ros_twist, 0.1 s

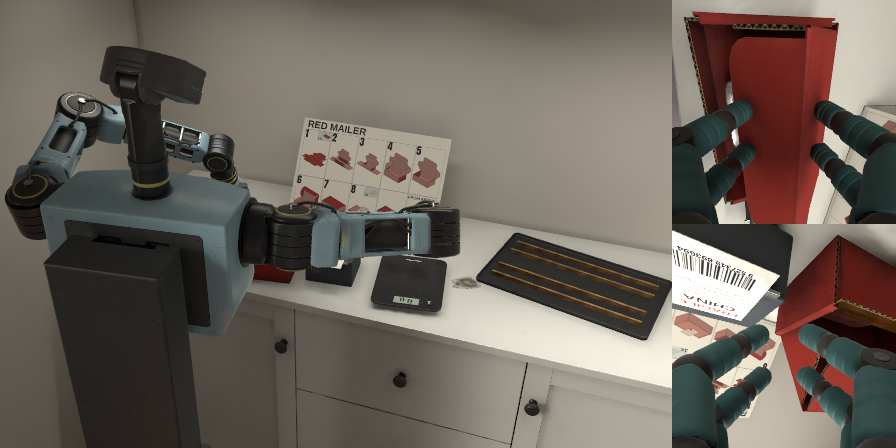R 491 -154 128, 72 25 -64, -43 90 -13, 20, tips 19 -18 131, 19 18 131, -19 18 131, -19 -18 131. L 532 33 149, 35 0 -94, 94 0 35, 43, tips 19 29 131, 19 -30 131, -19 -30 131, -19 29 131. Base. Camera -941 -511 1056, 84 16 -51, 20 -98 1

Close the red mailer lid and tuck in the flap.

right_twist: {linear: {x: 0.005, y: 0.003, z: -0.002}, angular: {x: 0.00, y: 0.00, z: 0.00}}
right_gripper: {position: 0.021}
right_thumb: {thumb_x: 0.000, thumb_y: 0.000, thumb_z: 0.000}
right_index: {index_x: 0.000, index_y: 0.000, index_z: 0.000}
right_middle: {middle_x: 0.000, middle_y: 0.000, middle_z: 0.000}
right_ring: {ring_x: 0.000, ring_y: 0.000, ring_z: 0.000}
left_twist: {linear: {x: -0.011, y: 0.001, z: -0.031}, angular: {x: -0.02, y: -0.11, z: -0.01}}
left_gripper: {position: 0.040}
left_thumb: {thumb_x: 0.000, thumb_y: 0.000, thumb_z: 0.000}
left_index: {index_x: 0.000, index_y: 0.012, index_z: -0.001}
left_middle: {middle_x: 0.000, middle_y: 0.013, middle_z: -0.001}
left_ring: {ring_x: 0.000, ring_y: -0.011, ring_z: -0.006}
cmd_vel: {linear: {x: 0.000, y: 0.000}, angular: {z: 0.00}}
